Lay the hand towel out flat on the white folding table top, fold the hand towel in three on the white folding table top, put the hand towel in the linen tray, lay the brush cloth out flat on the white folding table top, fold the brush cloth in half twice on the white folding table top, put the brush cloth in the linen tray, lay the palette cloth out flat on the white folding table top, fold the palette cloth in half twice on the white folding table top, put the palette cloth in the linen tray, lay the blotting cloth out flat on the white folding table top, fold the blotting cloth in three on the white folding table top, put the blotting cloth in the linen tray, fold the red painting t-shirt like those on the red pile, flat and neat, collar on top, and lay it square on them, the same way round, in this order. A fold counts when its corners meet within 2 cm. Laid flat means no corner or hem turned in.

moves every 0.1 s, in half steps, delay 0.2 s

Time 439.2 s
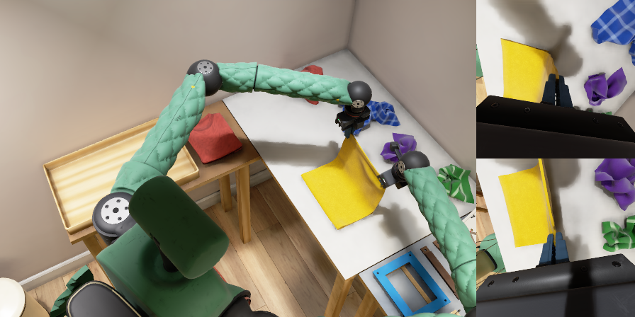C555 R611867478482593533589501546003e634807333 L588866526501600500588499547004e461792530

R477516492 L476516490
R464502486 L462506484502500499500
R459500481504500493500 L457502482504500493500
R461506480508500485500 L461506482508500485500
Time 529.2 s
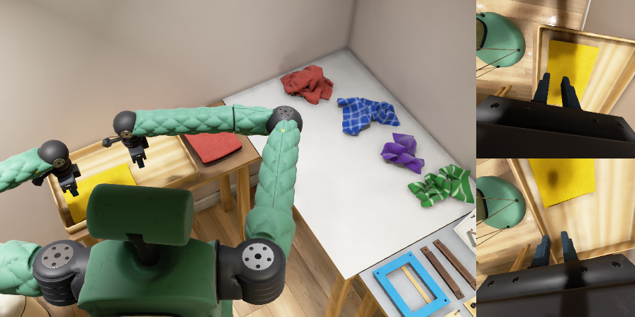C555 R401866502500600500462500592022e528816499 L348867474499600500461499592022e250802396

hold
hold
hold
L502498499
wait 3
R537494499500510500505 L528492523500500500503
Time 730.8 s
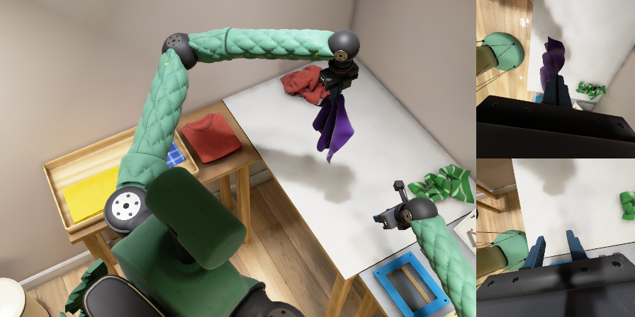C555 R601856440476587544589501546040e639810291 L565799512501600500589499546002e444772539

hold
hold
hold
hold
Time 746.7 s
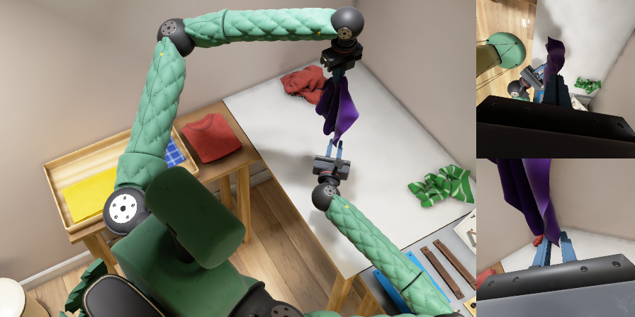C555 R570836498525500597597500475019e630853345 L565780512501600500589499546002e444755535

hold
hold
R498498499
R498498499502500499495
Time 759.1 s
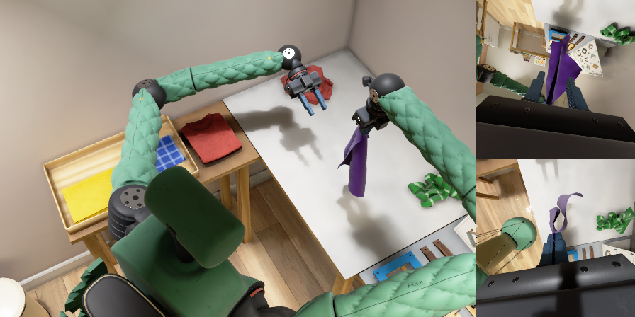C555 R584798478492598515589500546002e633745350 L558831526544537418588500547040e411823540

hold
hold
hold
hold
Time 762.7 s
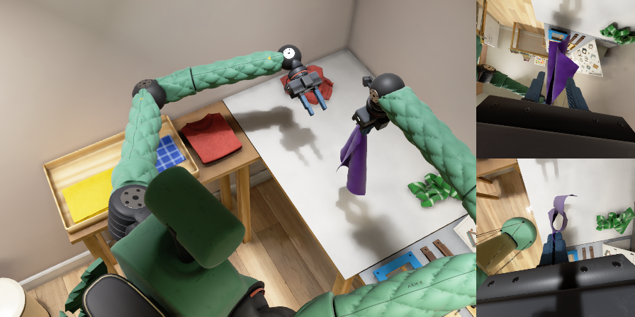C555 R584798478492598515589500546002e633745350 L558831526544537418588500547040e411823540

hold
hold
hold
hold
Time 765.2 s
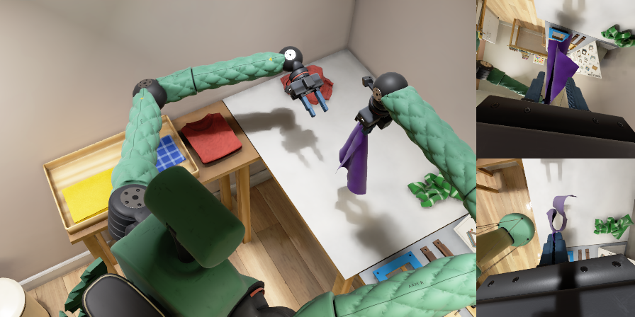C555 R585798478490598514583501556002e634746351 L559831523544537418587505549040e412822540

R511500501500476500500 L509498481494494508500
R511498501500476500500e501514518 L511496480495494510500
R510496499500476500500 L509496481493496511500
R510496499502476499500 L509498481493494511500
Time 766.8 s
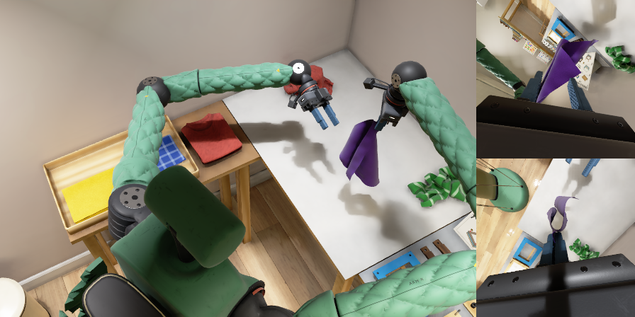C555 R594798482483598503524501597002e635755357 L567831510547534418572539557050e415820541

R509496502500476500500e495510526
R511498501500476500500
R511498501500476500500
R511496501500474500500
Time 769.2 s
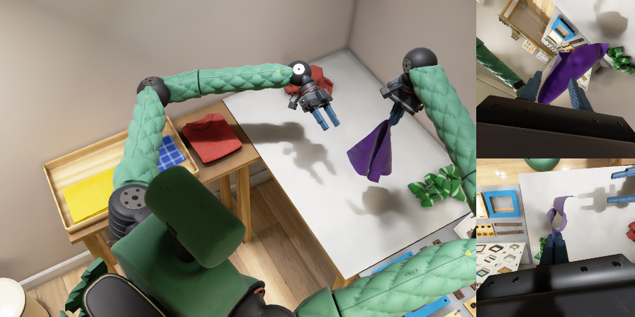C555 R605799486487598489439500579002e634761367 L567831509547534419571540558050e415821541

hold
R500496494
hold
R501496496
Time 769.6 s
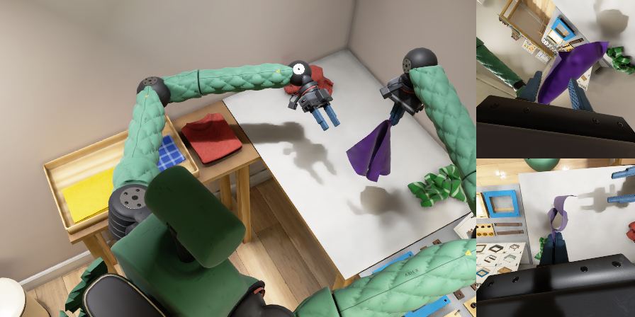C555 R605799486487598489439501579002e634761367 L567831509547534419571540558050e415821541

hold
hold
hold
hold
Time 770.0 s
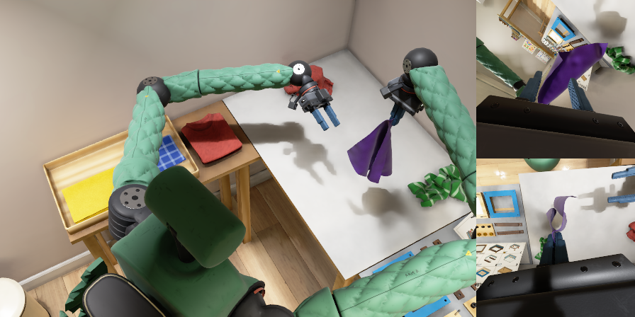C555 R606798486487599489439500579002e634761367 L567831509547534419571540558050e415821541

hold
hold
hold
hold
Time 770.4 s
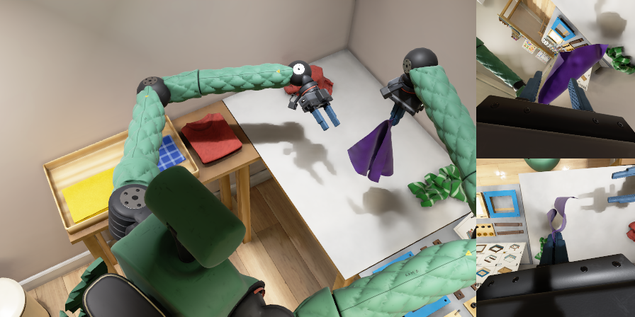C555 R606799486487598489439500579002e634761367 L567831509547534419571540558050e415821541

hold
hold
hold
hold
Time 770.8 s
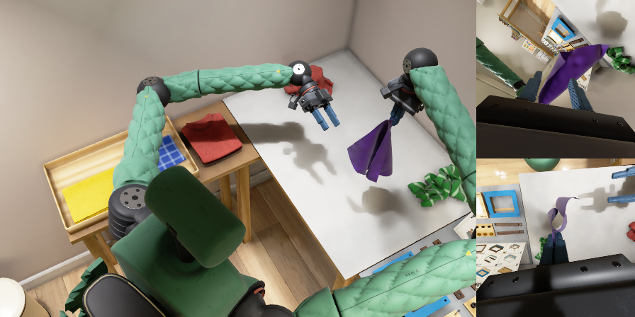C555 R606798486487598489439500579002e634761367 L567831509547534419571540558050e415821541

hold
hold
hold
hold
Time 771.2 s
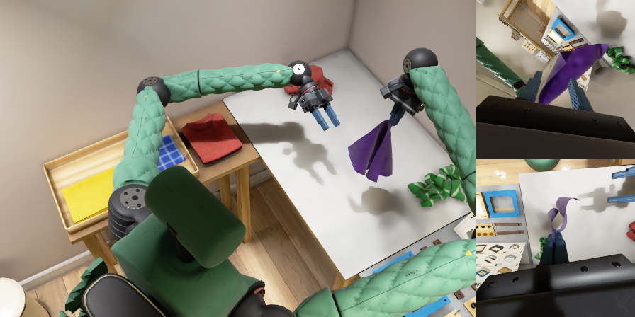C555 R606798486487598489439500579002e634761367 L567831509547534419571540558050e415821541

hold
hold
hold
hold
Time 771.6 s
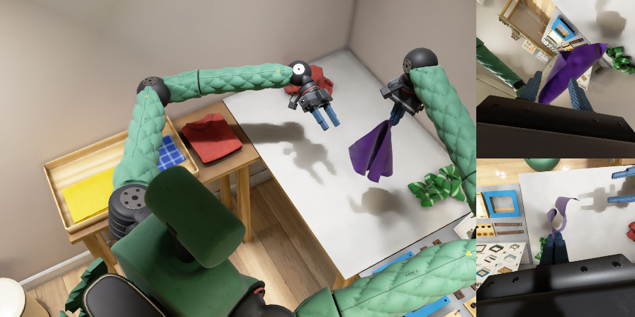C555 R606798486487598489439500579002e634761367 L567831509547534419571540558050e415821541

hold
hold
hold
hold
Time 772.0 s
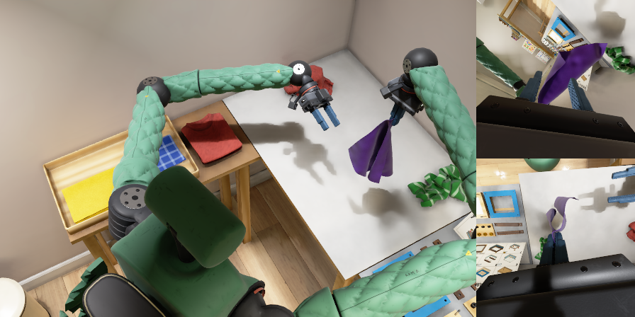C555 R606798486487598489439500579002e634761367 L567831509547534419571540558050e415821541

hold
hold
hold
hold
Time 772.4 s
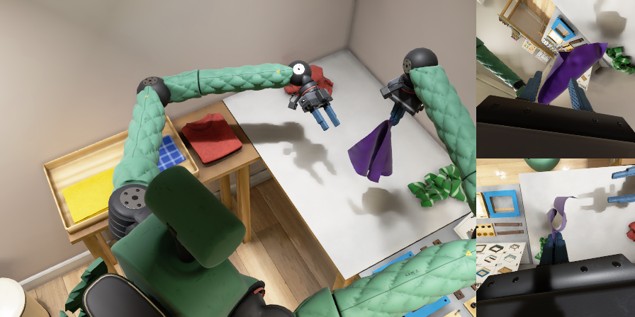C555 R606798486487598489439500579002e634761367 L567831509547534419571540558050e415821541

hold
hold
hold
L509502489503510495503
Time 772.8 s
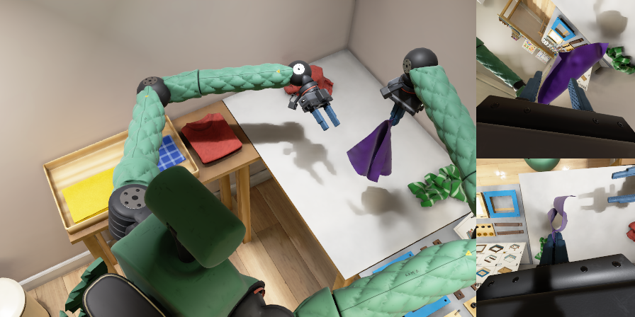C555 R606798486487598489439500579002e634761367 L567831509547534419571540558050e415821541

L520508482505518488496
L527512477506522484500
L525512480507522483491
L523512479508522485500
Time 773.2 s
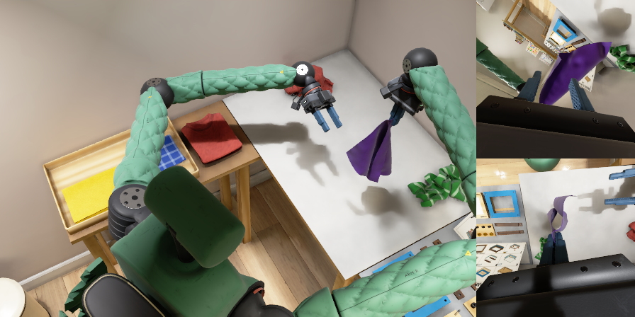C555 R605798486487599489439501579002e634761367 L568832508544534417575538555053e420822540

L521508479508522485500e564512491
L521508481508522485500
L521510481508522485496
L522514477506522486500
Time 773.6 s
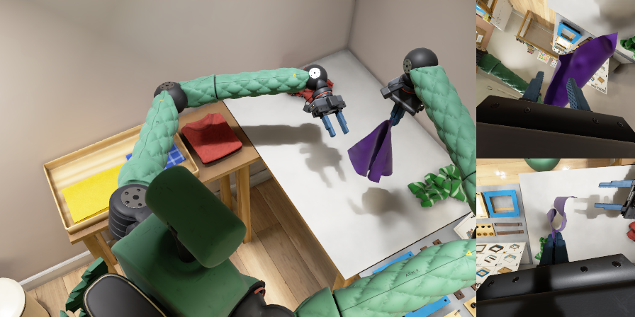C555 R606799486487598489439500579002e634761367 L574836504533533412588524542044e430826539

L521512473506520486497
L517512466505514488500
L513512461503506495497
L510514451
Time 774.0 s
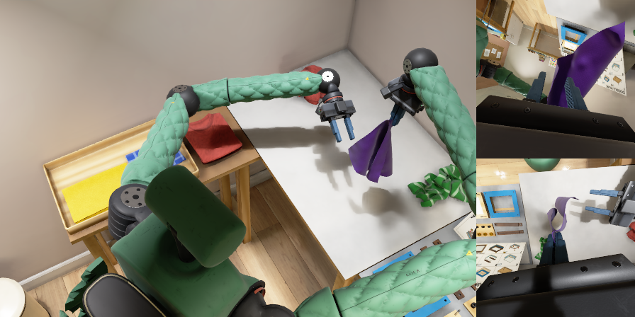C555 R606799486487598489439500579002e634761367 L579839499522534409595513528037e441828537

L508512452
L503508470
L501502489
L499498498
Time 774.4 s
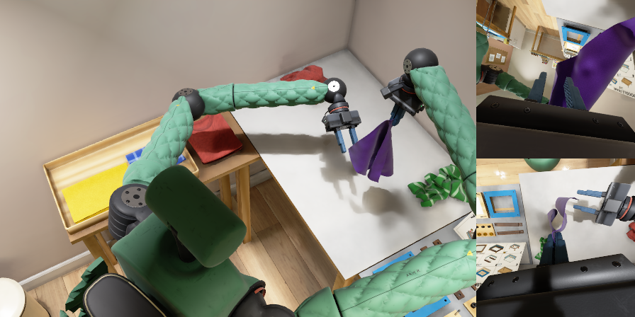C555 R606798486487599489439500579002e634761367 L582842490520535409596510525034e444831536

hold
hold
hold
hold
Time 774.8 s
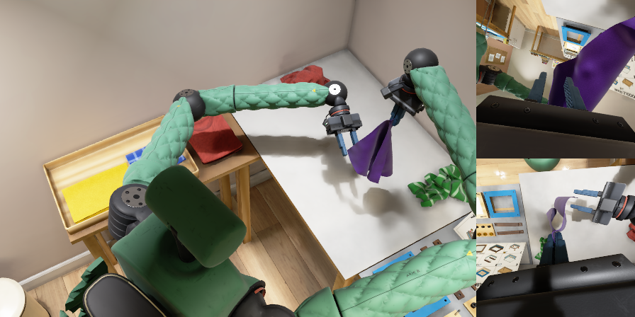C555 R606799486487598489439500579002e634761367 L582843489520535409596510525034e444832536

hold
hold
hold
hold
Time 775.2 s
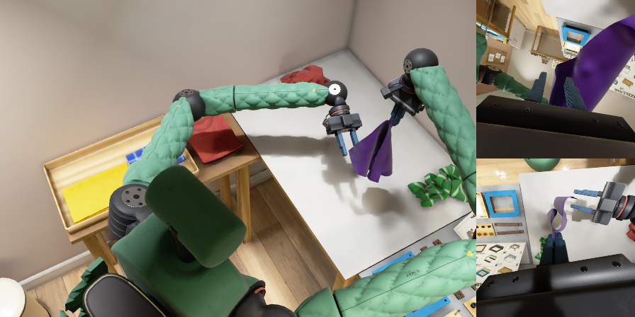C555 R606799486487598489439500579002e634761367 L582842489520535409596510525034e444832536

hold
hold
L498496499502500499491
hold
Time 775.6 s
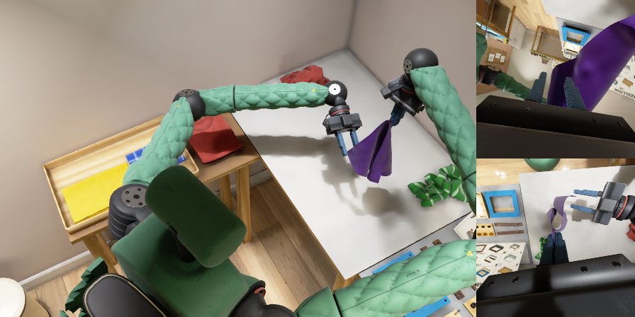C555 R606799486487598489439500579002e634761367 L582842489520535409596510525034e444831536

L499498496
hold
L499498498500502500492
hold
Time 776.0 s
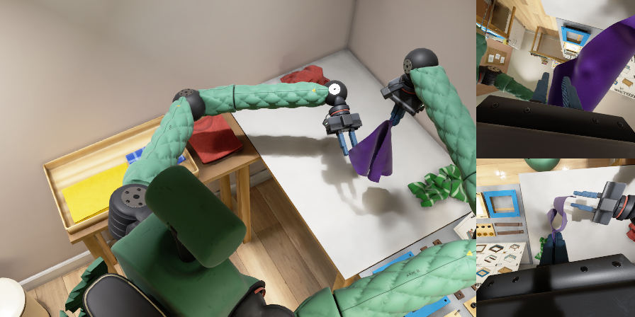C555 R606799486487598489439500579002e634761367 L582843489520536409596510525025e444831536

hold
L497498497
L497498497500498500492
Le512500498
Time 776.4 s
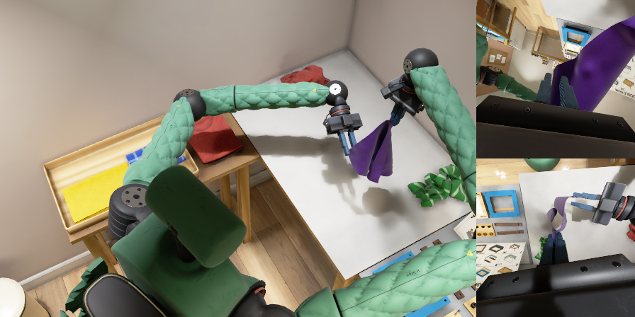C555 R606799486487598489439500579002e634761367 L582843489520536409596510525017e445831535

hold
L498496499
hold
L498496499499500498492
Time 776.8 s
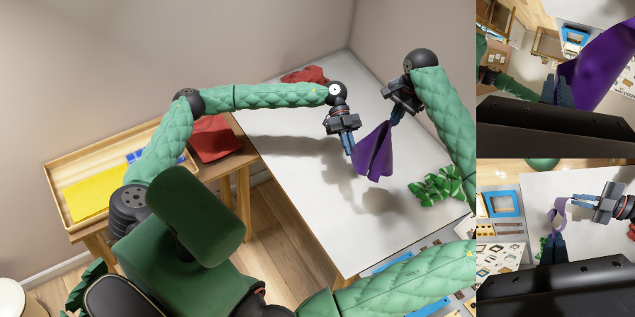C555 R606799486487598489439500579002e634761367 L582843489520536409596510525008e444831536

hold
hold
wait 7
R501502502500512500500 L499494511507498502500
R502508506500524500500 L499488525511494503500
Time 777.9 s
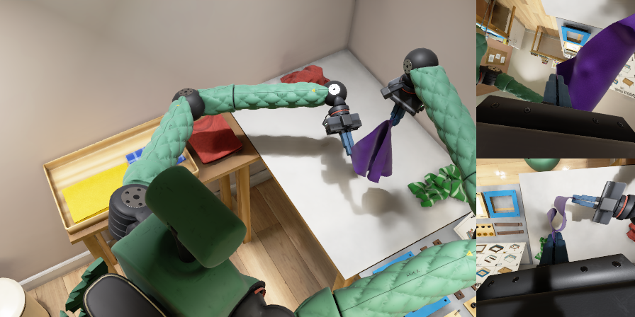C555 R606799486487598489439500579002e634761367 L582842489521535409596509525002e444831536

R504510507499530498500 L502484535515492502500
R504510505499530498500e496506514 L502486533515494502500
R502508506502530499500 L501488531515494502500
R504510507502530499500 L501488531515492502500
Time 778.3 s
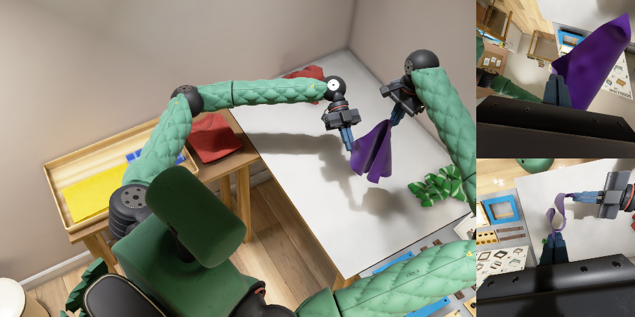C555 R607800487486599491451501587002e634762367 L582841494523541412595509529002e443827537

R504508507501530498500 L502486533515492502500
R502508508499530498500 L499486532515492502500
R502508508500530500500e497504518 L500486534517492501500e509468503
R505510509502530499500 L499488532516492504500
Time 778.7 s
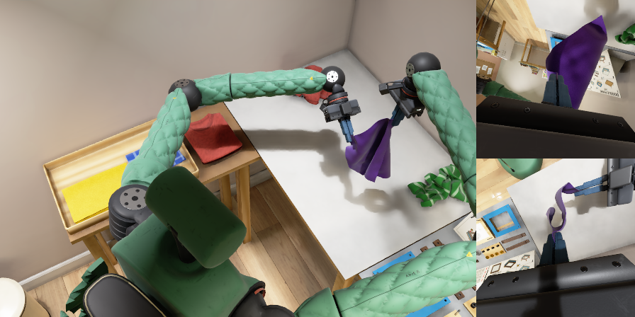C555 R608803489485599495471501596002e635762366 L583839501527551418594507535002e442821539

R504510507501528498500 L501488531516492504500
R504510507499528498500 L501490531515494502500
R502508508500530500500 L501486531515494502500
R504508507502530499500 L501488531515492502500
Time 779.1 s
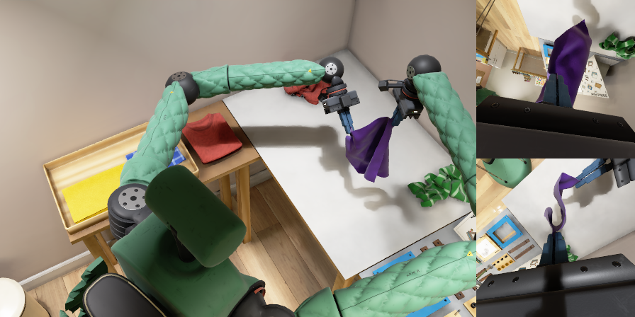C555 R609806491485599498493501600002e635761366 L583837508530560426591504540002e440814540

R504510505501528498500e496504514 L501488531515492502500
R504512505499530498500 L501488531515494502500
R500514508499530498500 L500490534518496505500
R501518510499530498500 L501490537519498509500
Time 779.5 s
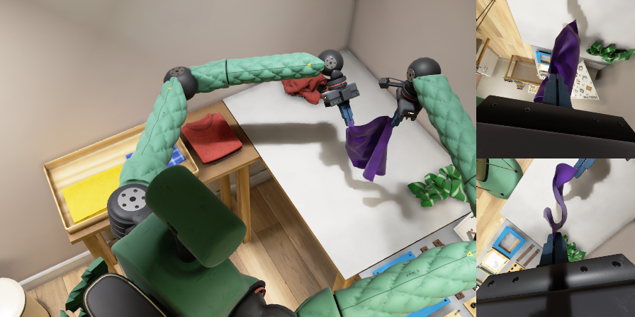C555 R610808493486599501514501599002e635761366 L584835515533568434589501545002e439809541

R502520512499528498500 L503490537522500510500
R502522512500528500500e495510525 L505492536522500512500
R499524511499530498500 L505492536522500512500
R498522509499530498500 L504490534522500512500
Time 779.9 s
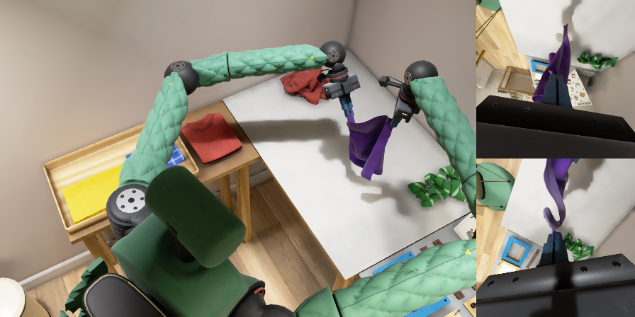C555 R611812496488599504535501594002e635762367 L584834523530578445589499547002e442802541

R498522509499528498500 L502492535522500510500
R499522511499528498500 L504490534522500510500
R497522511499530498500 L504494534522500510500
R499522511499530498500e492510530 L507492536522498510500e545470489
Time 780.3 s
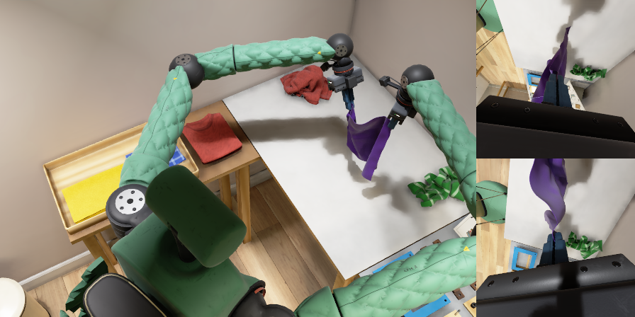C555 R611818499490599505555501584002e634762369 L585832532523588458589499546002e446795541

R500522513499530498500 L505494536522498512500
R500520513499528498500 L504492534522500510500
R499520511499528498500 L504492534522500510500
R499520511500528500500e490510530 L502492535522500510500
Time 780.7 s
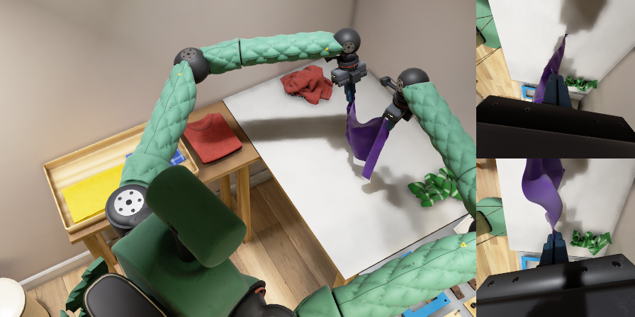C555 R611824502492599507572501570002e633762371 L586832540515595472588500547002e452787539

R500522513500530500500 L504492534522500510500
R501520510499528498500 L504492534520500511500
R500510506499518498500 L502492520512500507500
hold
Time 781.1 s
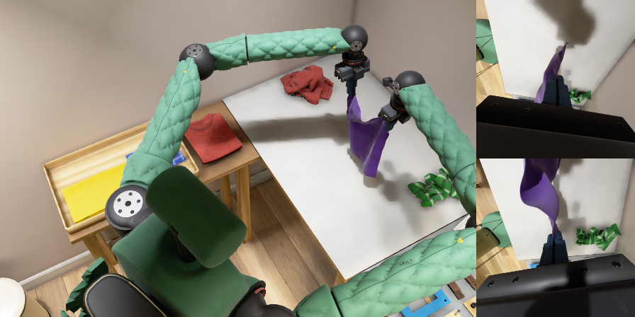C555 R612829505494600507585501553002e632763374 L588831547508599487589499546002e457782537

L498496499502500501500
hold
hold
R499498498
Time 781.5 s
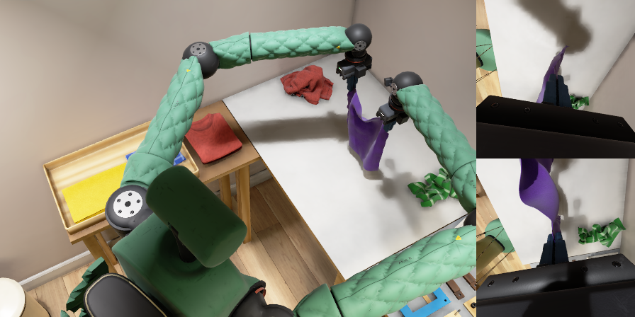C555 R612831506495600507589501546002e632763375 L588830550505600493589499546002e459779536

hold
R498498499
hold
hold
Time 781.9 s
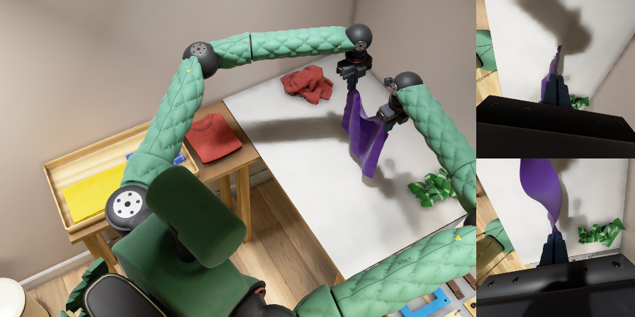C555 R612831506495600507589501546002e632763375 L588830550504600493589499546002e459779536

hold
hold
hold
hold
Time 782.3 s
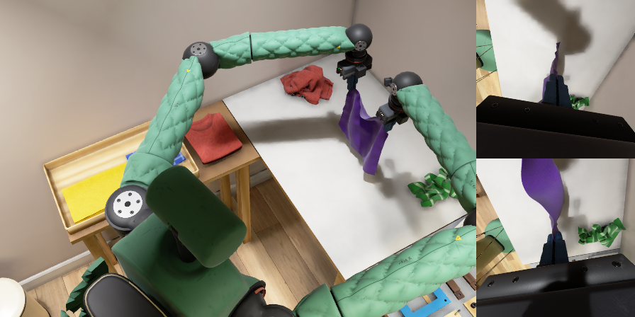C555 R612831506496600507589501546002e632763375 L588830550504600493589499546002e459779536

hold
hold
hold
hold
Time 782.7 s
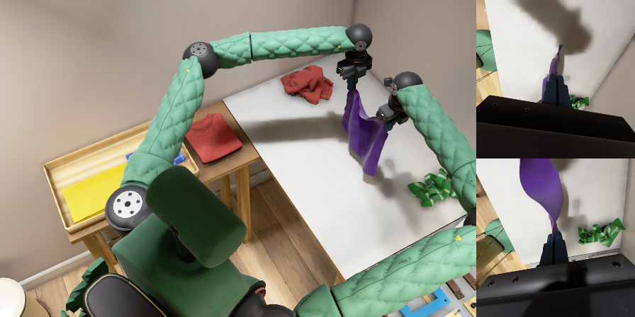C555 R612831506495600507589501546002e632763375 L588830550504600493589499546002e459779536

hold
hold
hold
hold
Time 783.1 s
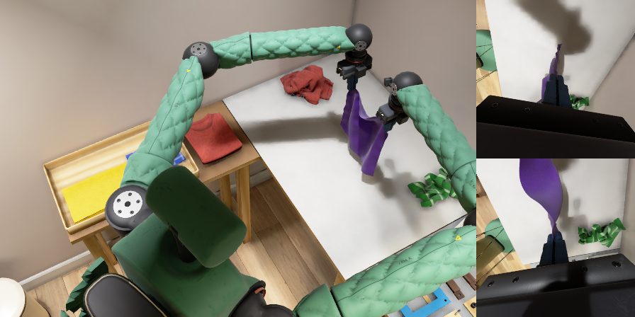C555 R612831506495600507589501546002e632763375 L588830550504600493589499546002e459779536

hold
hold
hold
hold
